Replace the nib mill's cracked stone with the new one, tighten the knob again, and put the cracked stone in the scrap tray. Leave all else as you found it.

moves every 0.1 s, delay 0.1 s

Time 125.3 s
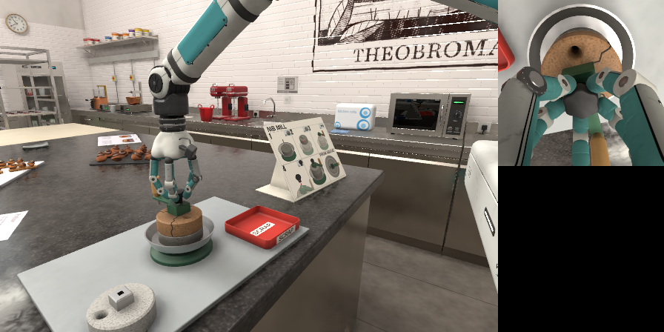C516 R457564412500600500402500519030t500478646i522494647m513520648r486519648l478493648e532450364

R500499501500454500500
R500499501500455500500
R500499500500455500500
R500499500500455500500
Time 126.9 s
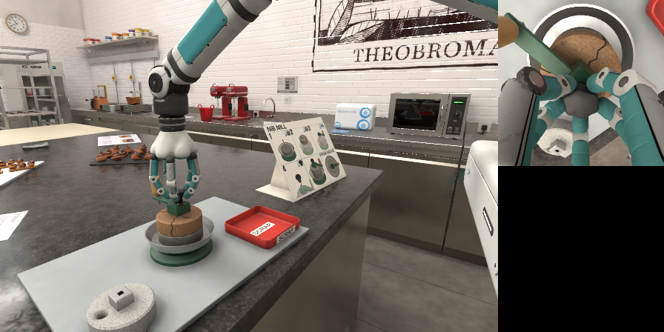C516 R456564412500600500562500421030t500478646i522494647m513520648r485519648l478493648e532451365

hold
R502498499
hold
R502497499
hold
R502499500500500500500
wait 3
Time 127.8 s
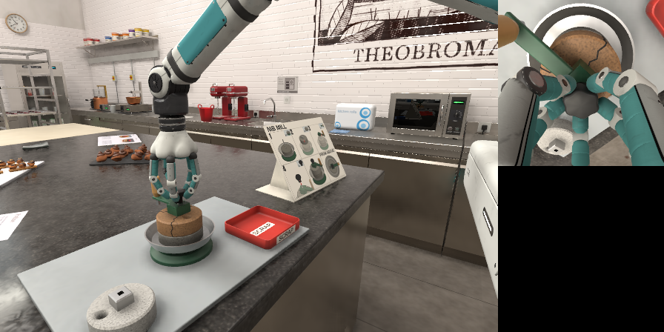C516 R456564412500600499562499421030t500478646i522494647m513520648r485519648l478493648e532451365

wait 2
R502499499500501500500t500493500i507498500m504506500r497504500l493498500
Rt500489498i506498499m504505499r495506500l494498499
Rt500491497i507498499m504506499r496506499l494498499
R501498500t500491499i506498500m504505500r497505500l494498500
Rt500498501i503499500m502502500r500501499l497499500
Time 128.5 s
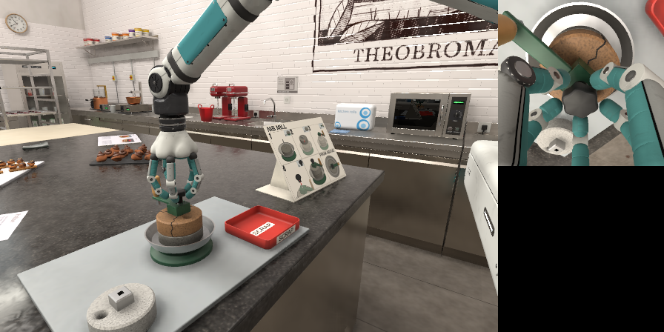C516 R457564412500600499561499421047t500468644i528491646m517525647r481525647l472490647e532451365

Rt500501502l499500500
Rt500503502m500499500
hold
hold
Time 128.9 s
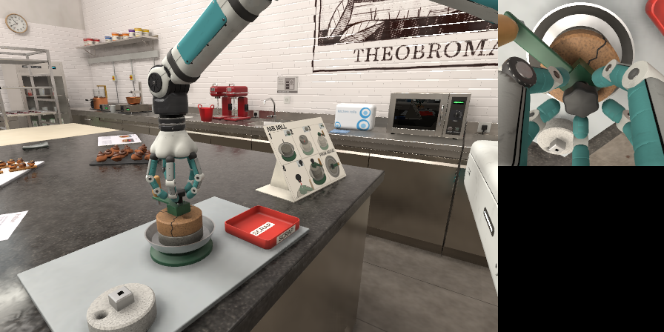C516 R457564412500600499561499421046t500469647i529491646m518525647r482524647l470490647e532451365

Rt500501500
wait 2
R502499500500520500500
R502499500500539500500
R501499500500545500500
